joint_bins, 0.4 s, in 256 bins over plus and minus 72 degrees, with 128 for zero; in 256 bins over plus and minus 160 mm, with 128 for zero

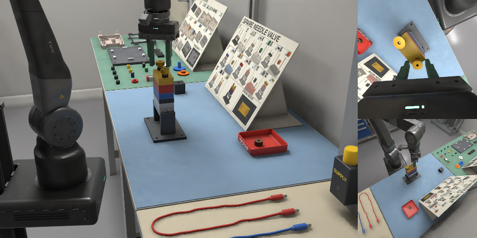R joints -36 2 93 -1 84 -34, 358 131 207, 2 -1 -100, -94 34 -2, 41. Torso joints 380. Base. Camera 363 -1150 598, 3 91 -41, 100 -4 -1

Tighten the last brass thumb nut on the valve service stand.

128 128 128 128 128 128 82 128 128 128 128
